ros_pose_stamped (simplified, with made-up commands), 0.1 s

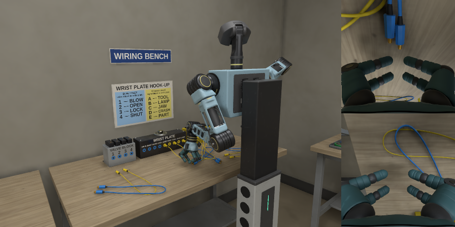R 242 -391 113, -8 0 -100, 0 100 1, 34, tips 19 -25 110, 19 25 109, -19 26 110, -19 -25 109. L 243 169 20, -5 21 -98, -98 -21 0, 17, tips 19 17 109, 19 -17 109, -19 -16 109, -19 16 109. Base. Camera -766 962 574, 82 -55 -19, -56 -83 -3
right_pose: {position: {x: 0.2417, y: -0.3905, z: 0.1131}, orientation: {x: 0.002, y: -0.999, z: -0.002, w: 0.041}}
right_gripper: {position: 0.0343}
right_thumb: {thumb_x: 0.0186, thumb_y: -0.0253, thumb_z: 0.1097}
right_index: {index_x: 0.0186, index_y: 0.0252, index_z: 0.1094}
right_middle: {middle_x: -0.0186, middle_y: 0.0256, middle_z: 0.1099}
right_ring: {ring_x: -0.0186, ring_y: -0.0251, ring_z: 0.1093}
left_pose: {position: {x: 0.2429, y: 0.1688, z: 0.0200}, orientation: {x: -0.774, y: 0.624, z: 0.086, w: 0.069}}
left_gripper: {position: 0.0172}
left_thumb: {thumb_x: 0.0186, thumb_y: 0.0167, thumb_z: 0.1088}
left_index: {index_x: 0.0186, index_y: -0.0167, index_z: 0.1089}
left_middle: {middle_x: -0.0186, middle_y: -0.0164, middle_z: 0.1092}
left_ring: {ring_x: -0.0186, ring_y: 0.0164, ring_z: 0.1091}
base: {forward: 0.0000, left: 0.0000, turn_left: 0.000}

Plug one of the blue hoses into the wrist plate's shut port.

right_pose: {position: {x: 0.2417, y: -0.3903, z: 0.1130}, orientation: {x: 0.002, y: -0.999, z: -0.003, w: 0.041}}
right_gripper: {position: 0.0342}
right_thumb: {thumb_x: 0.0186, thumb_y: -0.0259, thumb_z: 0.1100}
right_index: {index_x: 0.0186, index_y: 0.0256, index_z: 0.1098}
right_middle: {middle_x: -0.0186, middle_y: 0.0256, middle_z: 0.1100}
right_ring: {ring_x: -0.0186, ring_y: -0.0257, ring_z: 0.1093}
left_pose: {position: {x: 0.2404, y: 0.1660, z: 0.0124}, orientation: {x: -0.777, y: 0.620, z: 0.087, w: 0.069}}
left_gripper: {position: 0.0167}
left_thumb: {thumb_x: 0.0186, thumb_y: 0.0167, thumb_z: 0.1087}
left_index: {index_x: 0.0186, index_y: -0.0168, index_z: 0.1088}
left_middle: {middle_x: -0.0186, middle_y: -0.0165, middle_z: 0.1089}
left_ring: {ring_x: -0.0186, ring_y: 0.0166, ring_z: 0.1088}
base: {forward: 0.0001, left: 0.0001, turn_left: 0.000}
